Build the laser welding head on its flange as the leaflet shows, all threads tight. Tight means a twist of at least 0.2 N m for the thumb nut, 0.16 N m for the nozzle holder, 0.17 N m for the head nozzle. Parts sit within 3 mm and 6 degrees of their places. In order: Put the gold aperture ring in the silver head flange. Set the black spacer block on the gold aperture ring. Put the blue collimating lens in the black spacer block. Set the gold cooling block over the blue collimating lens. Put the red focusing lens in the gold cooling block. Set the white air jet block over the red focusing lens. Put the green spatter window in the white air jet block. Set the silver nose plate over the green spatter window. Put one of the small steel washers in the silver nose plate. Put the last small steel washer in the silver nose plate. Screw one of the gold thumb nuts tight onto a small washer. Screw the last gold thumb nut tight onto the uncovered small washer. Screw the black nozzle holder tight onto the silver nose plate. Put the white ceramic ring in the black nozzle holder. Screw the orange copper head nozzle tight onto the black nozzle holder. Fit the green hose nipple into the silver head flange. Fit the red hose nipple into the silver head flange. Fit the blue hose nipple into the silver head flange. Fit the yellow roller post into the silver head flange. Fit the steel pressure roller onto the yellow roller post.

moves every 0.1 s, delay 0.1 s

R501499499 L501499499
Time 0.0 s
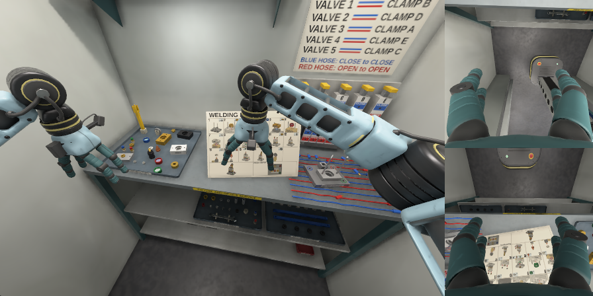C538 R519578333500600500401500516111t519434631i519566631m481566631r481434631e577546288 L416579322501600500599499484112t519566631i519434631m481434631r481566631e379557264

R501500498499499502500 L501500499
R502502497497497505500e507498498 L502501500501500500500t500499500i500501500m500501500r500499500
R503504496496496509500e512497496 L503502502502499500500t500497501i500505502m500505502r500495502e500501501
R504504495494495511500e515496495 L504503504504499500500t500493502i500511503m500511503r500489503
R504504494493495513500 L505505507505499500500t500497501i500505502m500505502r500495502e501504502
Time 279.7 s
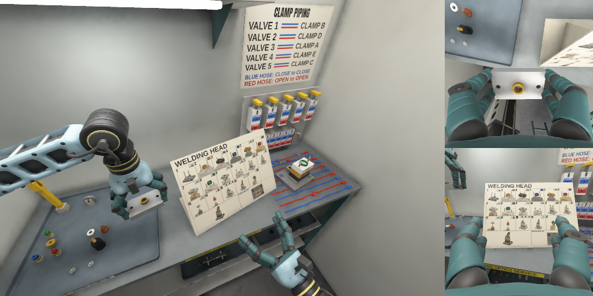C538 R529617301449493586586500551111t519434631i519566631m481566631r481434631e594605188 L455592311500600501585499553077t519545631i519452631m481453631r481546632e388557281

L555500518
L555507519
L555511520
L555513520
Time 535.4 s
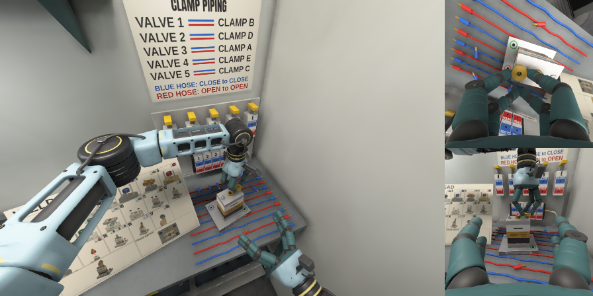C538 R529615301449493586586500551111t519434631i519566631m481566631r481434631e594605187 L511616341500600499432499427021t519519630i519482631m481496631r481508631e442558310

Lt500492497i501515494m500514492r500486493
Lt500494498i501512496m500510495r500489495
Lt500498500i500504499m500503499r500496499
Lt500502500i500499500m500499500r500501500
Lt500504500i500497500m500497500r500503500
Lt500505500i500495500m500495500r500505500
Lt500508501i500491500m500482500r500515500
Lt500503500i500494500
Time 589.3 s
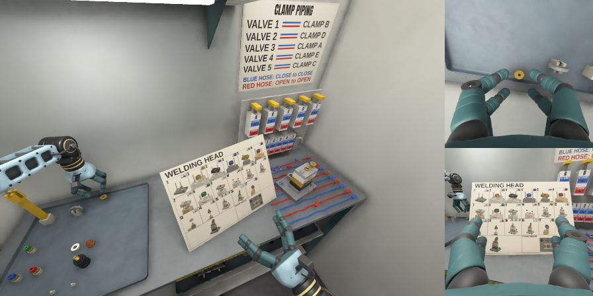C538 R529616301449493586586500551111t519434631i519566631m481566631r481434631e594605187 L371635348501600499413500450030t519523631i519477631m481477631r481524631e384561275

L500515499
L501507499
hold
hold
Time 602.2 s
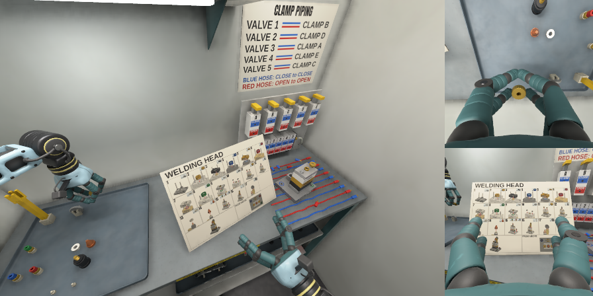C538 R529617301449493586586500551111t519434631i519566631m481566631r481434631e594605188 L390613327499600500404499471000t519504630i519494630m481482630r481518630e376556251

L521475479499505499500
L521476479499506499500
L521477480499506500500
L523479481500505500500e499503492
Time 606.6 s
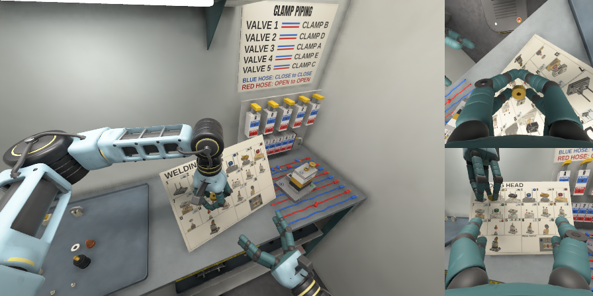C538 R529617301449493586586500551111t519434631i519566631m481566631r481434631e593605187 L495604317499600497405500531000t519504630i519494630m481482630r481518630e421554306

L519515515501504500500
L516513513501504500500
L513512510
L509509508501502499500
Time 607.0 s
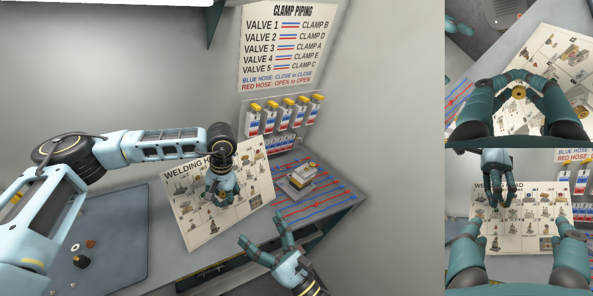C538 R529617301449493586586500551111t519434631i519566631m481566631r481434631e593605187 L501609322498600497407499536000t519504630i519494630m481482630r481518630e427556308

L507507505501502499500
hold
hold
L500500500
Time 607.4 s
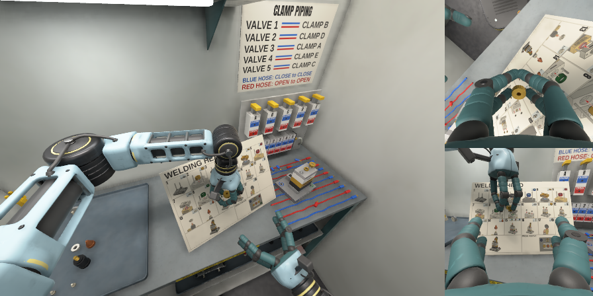C538 R529617301449493586586500551111t519434631i519566631m481566631r481434631e593605187 L503611323499600498407500537000t519504630i519494630m481482630r481518630e429557308

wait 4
L498499499
hold
hold
hold
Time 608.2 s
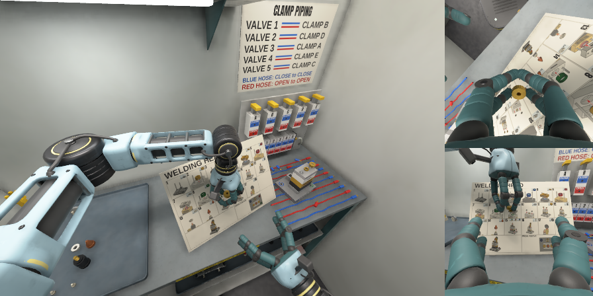C538 R529617301449493586586500551111t519434631i519566631m481566631r481434631e593605187 L503611324499600498407500538000t519504630i519494630m481482630r481518630e428557308

hold
B501498500
B505491500
B510482500
B516473500
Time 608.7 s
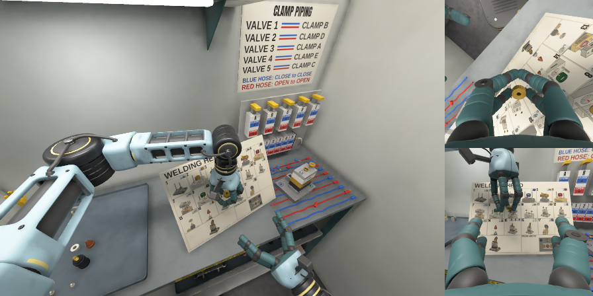C538 R530617301449493586586500551111t519434631i519566631m481566631r481434631e596605189 L503611324499600498407500538000t519504630i519494630m481482630r481518630e431557310

B521464500
B525456500
L502500500 B528450500
B531446499
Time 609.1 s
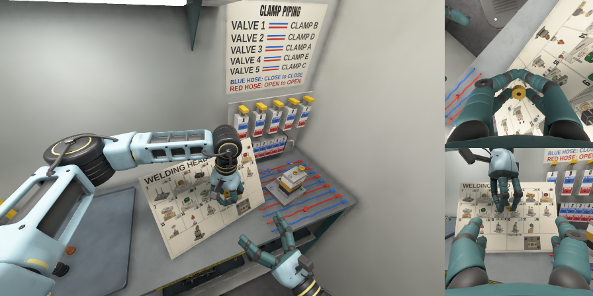C538 R529617301449493586586500551111t519434631i519566631m481566631r481434631e597605189 L503611324499600498407500538000t519504630i519494630m481482630r481518630e432557310

B533442499
B534440500
B534440500
B533442500
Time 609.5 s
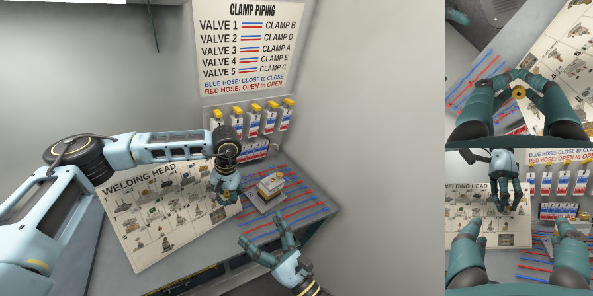C538 R529617301449493586586500551111t519434631i519566631m481566631r481434631e597605189 L503611324499600498407500538000t519504630i519494630m481482630r481518630e432557310

B531445500
B529449500
B525455499
B521463500
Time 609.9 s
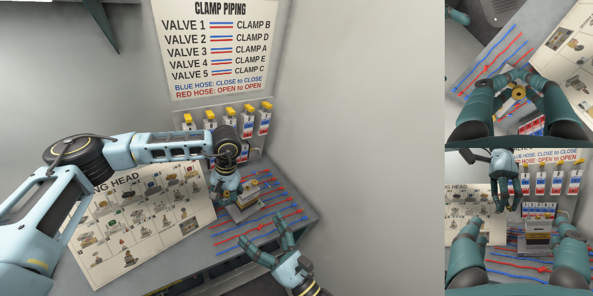C538 R529617301449493586586500551111t519434631i519566631m481566631r481434631e595605188 L503611323499600498407500538000t519504630i519494630m481482630r481518630e430557309

B517471500
B512480500
B506490500
hold
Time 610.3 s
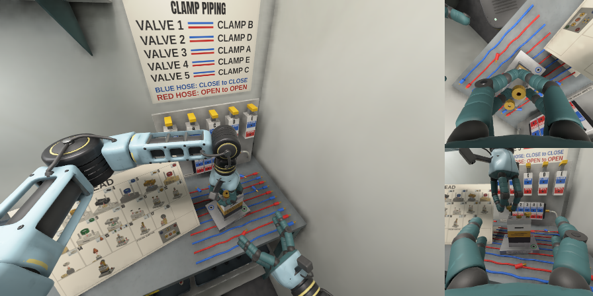C538 R528617300449493586586500551111t519434631i519566631m481566631r481434631e592605187 L502611323499600498407499538000t519504630i519494630m481482630r481518630e426557308

hold
hold
L501500500
hold
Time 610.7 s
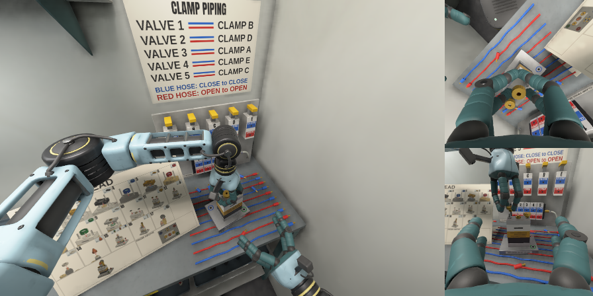C538 R529617301449493586586500551111t519434631i519566631m481566631r481434631e594605188 L503611324499600498407500538000t519504630i519494630m481482630r481518630e429557309

hold
hold
hold
hold
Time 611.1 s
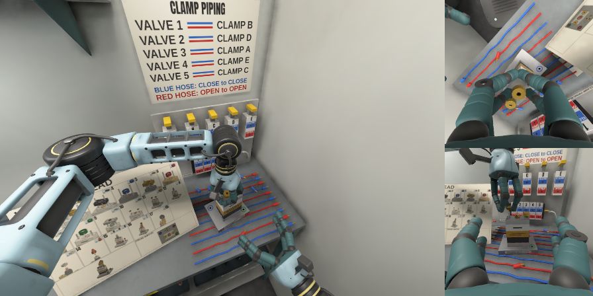C538 R529617301449493586586500551111t519434631i519566631m481566631r481434631e593605187 L503611324499600498407500538000t519504630i519494630m481482630r481518630e428557308

hold
L499500500500499500500
L498500500500497500500
L495500501500495500500
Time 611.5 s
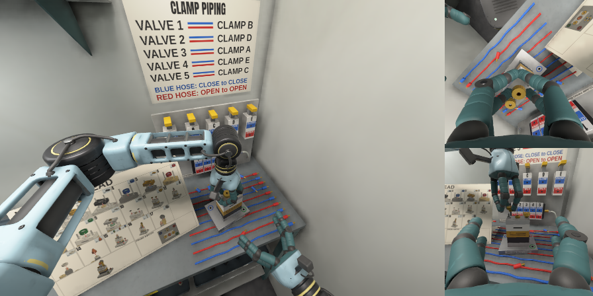C538 R529617301449493586586500551111t519434631i519566631m481566631r481434631e593605187 L503611324499600498407500537000t519504630i519494630m481482630r481518630e428557308

L494500503500493500500
L492500504500491500500
L492501504500490500500
L492502503500490500500
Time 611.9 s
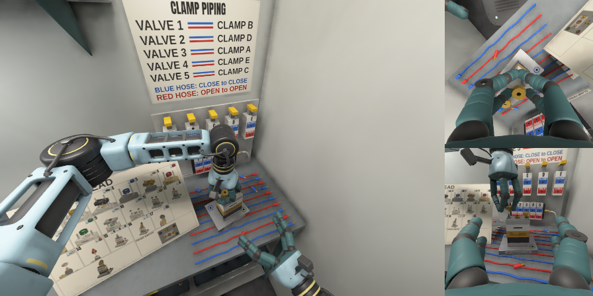C538 R529617301449493586586500551111t519434631i519566631m481566631r481434631e593605187 L501612325499600498404500529000t519504630i519494630m481482630r481518630e426557308

L494504502500493500500
L496504501500495500500
L498504500
hold
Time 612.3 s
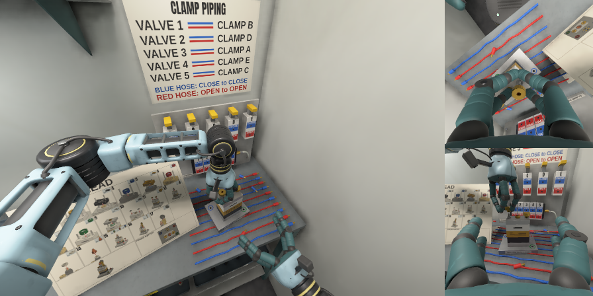C538 R529617301449493586586500551111t519434631i519566631m481566631r481434631e593605187 L499613326499600498402500522000t519504630i519494630m481482630r481518630e425558308

hold
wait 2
L499500498
L499501498
L499502498
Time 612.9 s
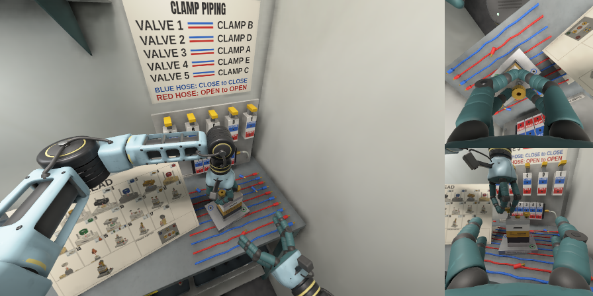C538 R529617301449493586586500551111t519434631i519566631m481566631r481434631e593605187 L499613326499600498402500522000t519504630i519494630m481482630r481518630e425558308

L499502499
L499503499
L499503499
L499503499
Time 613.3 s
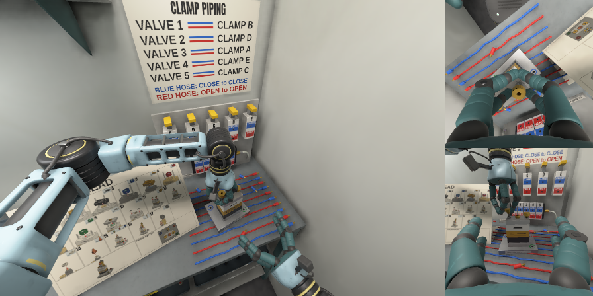C538 R529617301449493586586500551111t519434631i519566631m481566631r481434631e593605187 L499615326499600498402500522000t519504630i519494630m481483630r481517630e425558308

L499503499
L499503499m500518492
L499504499
L499504499
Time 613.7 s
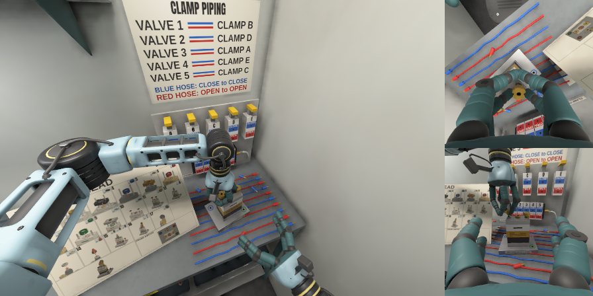C538 R529617301449493586586500551111t519434631i519566631m481566631r481434631e593605187 L499616326499600498402500522000t519503630i519495630m481485630r481515629e425559308

L500504500
L500503500
L499503500
hold
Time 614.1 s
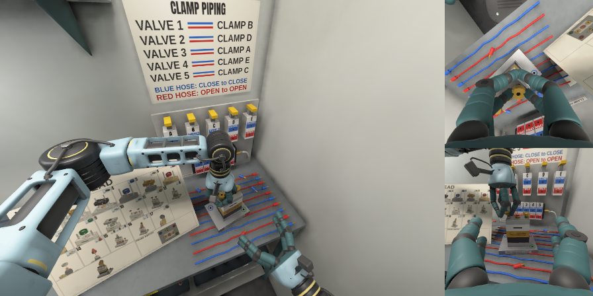C538 R529617301449493586586500551111t519434631i519566631m481566631r481434631e593605187 L499617326499600498402500522000t519503630i519495630m481485630r481515629e425559308

hold
L498501499500504500500m500518492
L498501499500509501500
L497501500500516501500
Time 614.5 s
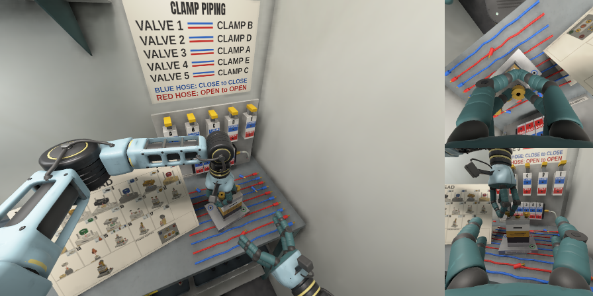C538 R529617301449493586586500551111t519434631i519566631m481566631r481434631e593605188 L499617326499600498403500525000t519503630i519495630m481485630r481515629e425560308

L496501500500523500500
L495500501499530500500
L494500502499535500500
L494500503499539501500
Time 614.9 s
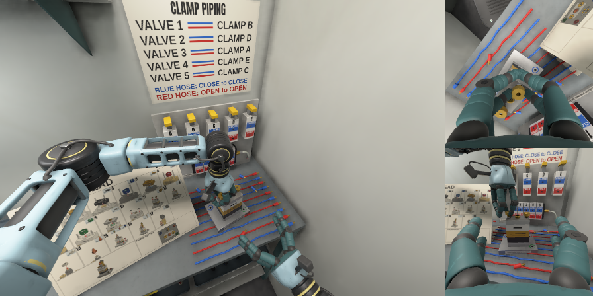C538 R529617301449493586586500551111t519434631i519566631m481566631r481434631e593605188 L498617327498600498417500555000t519503630i519495630m481485630r481515629e424559308

L494500504500541500500
L494500504500542500500
L495501505500542500500
L496501505500542500500
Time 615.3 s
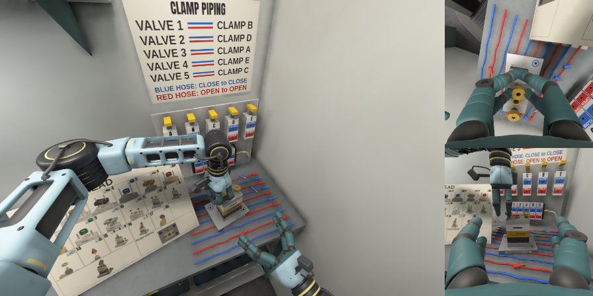C538 R529617301449493586586500551111t519434631i519566631m481566631r481434631e593605188 L496617328497600499449500586000t519503630i519495630m481485630r481515629e424559307

L497500505500542501500
L497500506501542500500
L498500506501542500500
L499501506500542500500
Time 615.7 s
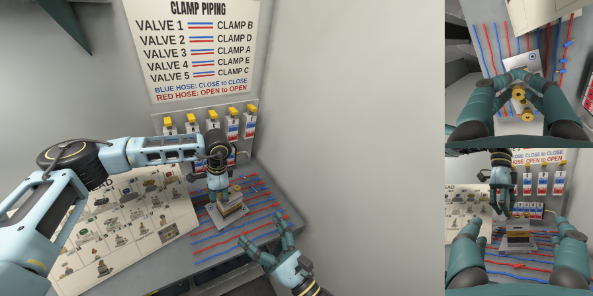C538 R529617301449493586586500551111t519434631i519566631m481566631r481434631e593605188 L496617330497600500487500599000t519503630i519495630m481485630r481515629e424559307

L500501506500542501500
L500500505500542501500
L501500505501542500500
L501500505501542500500e502496501
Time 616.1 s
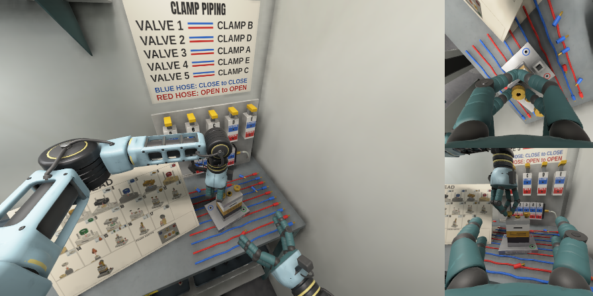C538 R529617301449493586586500551111t519434631i519566631m481566631r481434631e593605187 L496617332497600501537500593000t519503630i519495630m481485630r481515629e425559308

L502500505500542500500
L503500504500542500500
L503500503500541500500
L504500503500542500500
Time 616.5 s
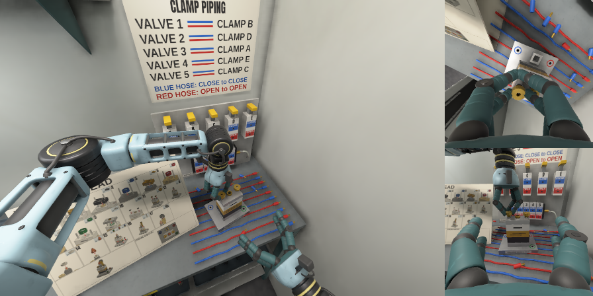C538 R529616301449493586586500551111t519434631i519566631m481566631r481434631e593605187 L497616333498600502570500571000t519503630i519495630m481485630r481515629e426557308

L504500503500542500500
L505500503500542500500
L505500502501542500500
L506499501501542500500
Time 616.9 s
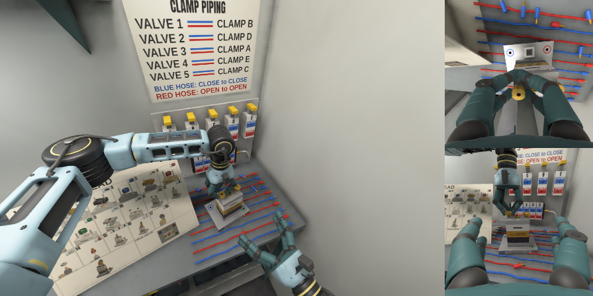C538 R529616301449493586586500551111t519434631i519566631m481566631r481434631e593605187 L499616334499600503594500534000t519503630i519495630m481485630r481515629e428557308

L506499501501542500500
L506500500500542500500
L506500499500542500500
L506500498500542500500
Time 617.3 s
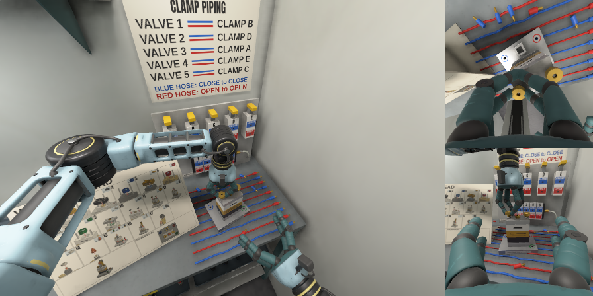C538 R529616301449493586586500551111t519434631i519566631m481566631r481434631e593605187 L501616334500600503599501489000t519503630i519495630m481485630r481515629e429557309

L505500498500541500500
L505500497500541499500
L505500496500541499500e502497500
Re500497501 L505500495500542500500
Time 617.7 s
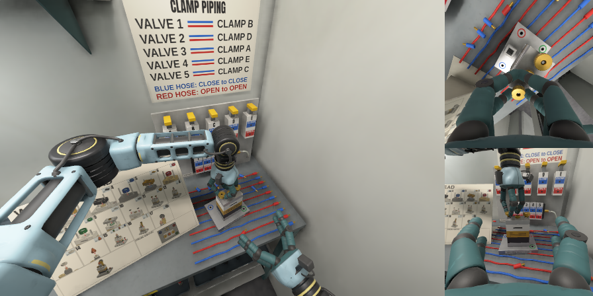C538 R529617301449493586586500551111t519434631i519566631m481566631r481434631e593606187 L503617333502600503582500442000t519503630i519495630m481485630r481515629e430558309

L505500495500542500500
L504500494500542500500
L503500494500542500500
L503500493500542500500
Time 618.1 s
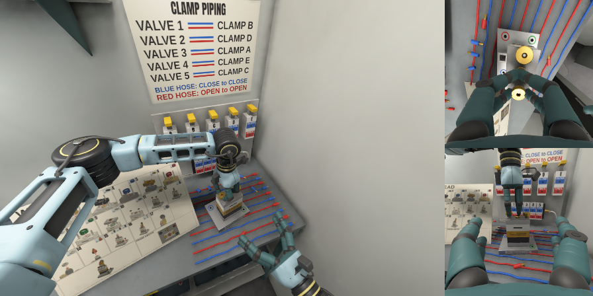C538 R529617301449493586586500551111t519434631i519566631m481566631r481434631e593605188 L504617332502600502553500415000t519503630i519495630m481485630r481515629e430558309

L502500493500542500500
L501500493500542500500
L500500493499542500500
L499500493499542500500e499497500
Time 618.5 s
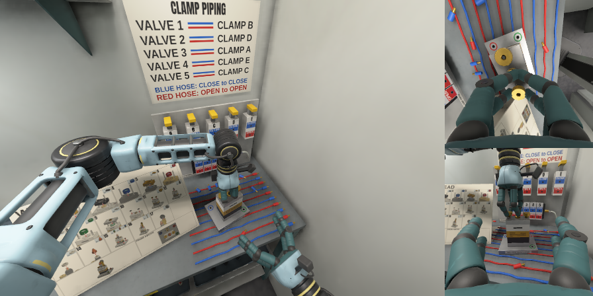C538 R529617301449493586586500551111t519434631i519566631m481566631r481434631e593605187 L505617330503600501510500400000t519503630i519495630m481485630r481515629e430559309

L499500493500542500500
L498500493500542500500
L498500493500542500500
L497500493500542500500
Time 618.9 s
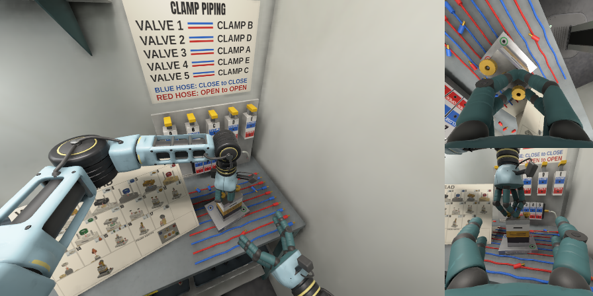C538 R529617301449493586586500551111t519434631i519566631m481566631r481434631e593605188 L504617328503600499465500406000t519503630i519495630m481485630r481515629e429558309

L497499494500541500500
L497499494500537500500
L497500495500533500500
L497500496500526500500
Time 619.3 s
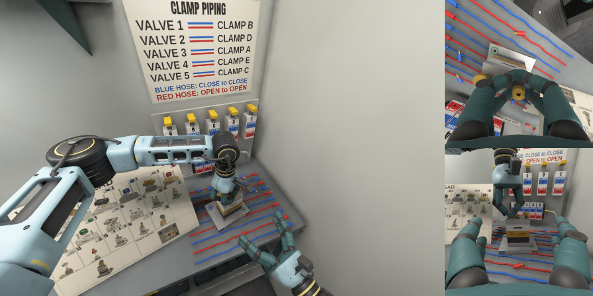C538 R529617301449493586586500551111t519434631i519566631m481566631r481434631e594605187 L503617327502600498428500431000t519503630i519495630m481485630r481515629e428558308

L497500497500520500500
hold
hold
hold
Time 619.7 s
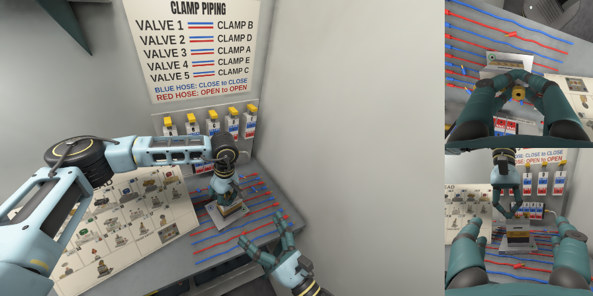C538 R529617301449493586586500551111t519434631i519566631m481566631r481434631e593605187 L503617326502600498419500441000t519503630i519495630m481485630r481515629e428558308

L500500499500501500500
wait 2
L500499499i500519489r500483493
L500498499t500495497i500511494m500512496r500489496
L499496499t500510500i500494499m500501499r500500499
L500494499500499500500t500519501i500483501m500493501r500508501
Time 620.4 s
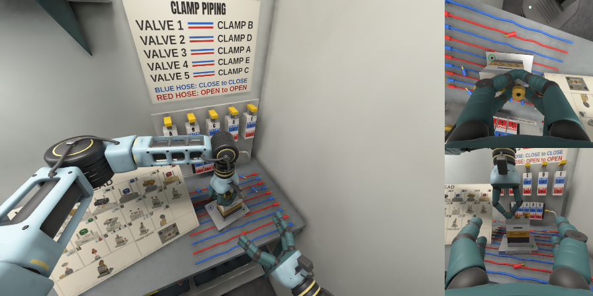C538 R529617301449493586586500551111t519434631i519566631m481566631r481434631e593605187 L503617326502600498419500442000t519503630i519495630m481484630r481515630e428558308

L500493499500493501500t500519501i500481501m500491501r500509501
L501492500500485501500t500513501m500492501r500508501
L503494502499473501500i500493501m500496501r500504501
L504496504499462500500
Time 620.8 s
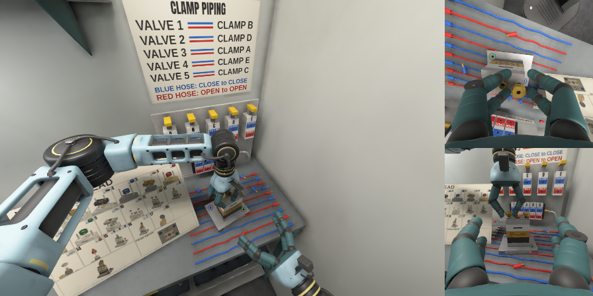C538 R529617301449493586586500551111t519434631i519566631m481566631r481434631e593605187 L503615326501600498424500435029t519523631i519478631m481476631r481524631e428557308

L504498506499449500500r500499500
L504500507499439501500r500499500
L502500509499433501500
L501499510500430501500e505497501
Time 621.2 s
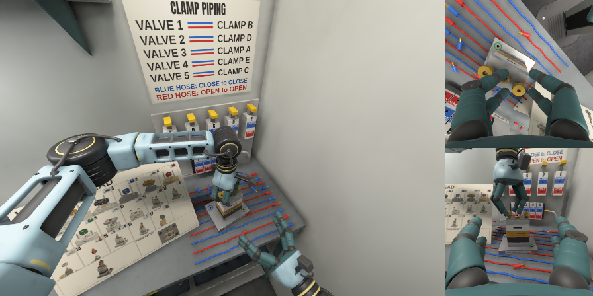C538 R529617301449493586586500551111t519434631i519566631m481566631r481434631e593605187 L504615329502600497478498403031t519524631i519476631m481476631r481524631e430557309

L498499510500429501500
L496499510500428501500
L494500509500428501500
L493500508500428501500
